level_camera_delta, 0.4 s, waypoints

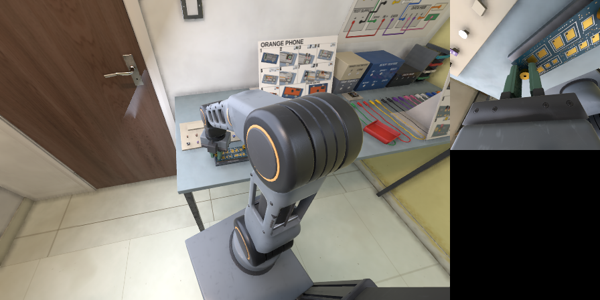R -32 506 401, 0 100 0, 96 0 -28, 17. Base. Head -27 51. Camera 545, 0 77 64, 100 0 0

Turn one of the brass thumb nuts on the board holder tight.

R500500499500614501494 B500500500 E501499
